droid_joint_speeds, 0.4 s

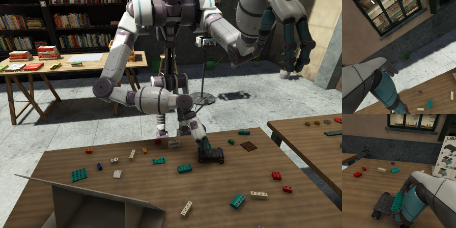R joints 38 32 -64 106 6 -65 97, 620 8 62, 15 41 -90, 94 -33 0, 36, tips 22 19 153, 22 96 155, 8 56 79. L joints 77 3 -23 75 15 -105 22, 859 44 573, 0 0 -100, -100 0 0, 119, tips 21 14 152, 30 -130 154, 6 -130 154. Torso joints 568. Base. Camera 1310 -372 723, -83 23 -52, 27 96 -1

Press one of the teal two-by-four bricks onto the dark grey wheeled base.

[0.00, 0.00, 0.00, 0.00, -0.01, 0.00, 0.00, 0.82, 0.000, 0.000, 0.000, 0.000, 0.000, 0.000, 0.000, 0.000, 0.000, 0.00, 0.00, 0.00, 0.00, 0.00, 0.00, 0.00, 0.00, 0.000, 0.000, 0.000, 0.000, 0.000, 0.000, 0.000, 0.000, 0.000, 0.000, 0.000, 0.000, 0.000]
